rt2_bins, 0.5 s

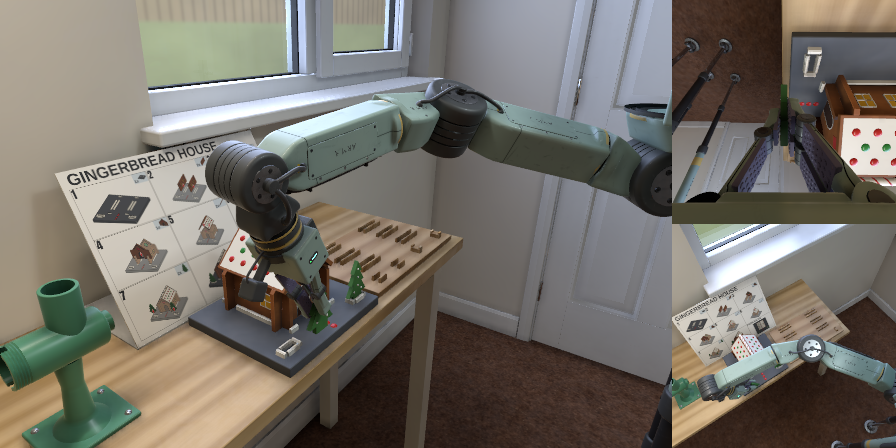R 552 469 108, 2 -47 -88, 100 6 -1, 8. Base. Camera 154 910 475, 59 -72 -38, -77 -63 0

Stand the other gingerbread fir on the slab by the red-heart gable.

0 154 146 117 128 128 128 238 128 128 128
